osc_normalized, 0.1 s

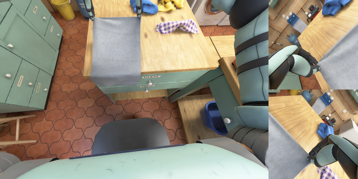R 680 -82 937, -12 -1 -99, 99 0 -12, 0, tips 12 34 103, 14 48 105, 3 46 104. L 680 137 933, -12 0 -99, -99 0 12, 0, tips 15 -35 103, 17 -48 105, 3 -47 105. Base. Head -6 54. Camera 199 -7 1219, 34 -6 -94, -10 -100 3

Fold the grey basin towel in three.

[0.049, 0.001, -0.064, 0.009, -0.019, 0.000, 1.00, 0.000, 0.000, 0.000, 0.000, 0.000, 0.000, 0.000, 0.000, 0.000, 0.047, -0.002, -0.059, -0.003, -0.017, -0.001, 1.00, 0.000, 0.000, 0.000, 0.000, 0.000, 0.000, 0.000, 0.000, 0.000, 0.000, 0.000, 0.000, 0.000, 0.000]
